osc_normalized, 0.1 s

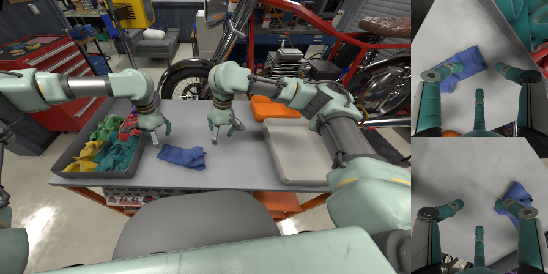R 464 -106 993, 0 0 -100, 0 100 0, 66, tips 0 -41 147, 35 20 147, -36 20 147. L 488 143 977, 0 0 -100, 37 93 0, 66, tips 0 41 147, 35 -21 146, -35 -20 147. Base. Head -7 50. Camera 104 -9 1418, 64 -7 -77, -11 -99 0

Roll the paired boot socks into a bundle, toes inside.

[-0.028, 0.091, -0.051, 0.000, 0.000, 0.000, 0.07, 0.000, 0.000, 0.000, 0.000, 0.000, 0.000, 0.000, 0.000, 0.000, 0.000, 0.000, 0.000, 0.000, 0.000, 0.000, 0.07, 0.000, 0.000, 0.000, 0.000, 0.000, 0.000, 0.000, 0.000, 0.000, 0.000, 0.000, 0.000, 0.000, 0.000]
